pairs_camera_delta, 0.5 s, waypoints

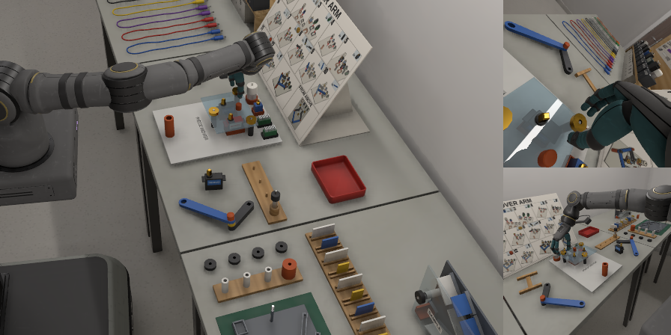R -36 -200 1702, -4 71 71, -29 -68 67, 37, tips 13 14 104, 18 64 106, 3 65 105. Camera 1134, 4 -71 -71

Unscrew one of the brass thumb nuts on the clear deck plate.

position x=+1 y=-7 z=-5 rotation rx=-1.4 ry=+29.0 rz=+29.1 grip=+1 thumb thumb_x=+0 thumb_y=+0 thumb_z=+0 index index_x=+0 index_y=+1 index_z=+0 middle middle_x=+0 middle_y=+1 middle_z=+0
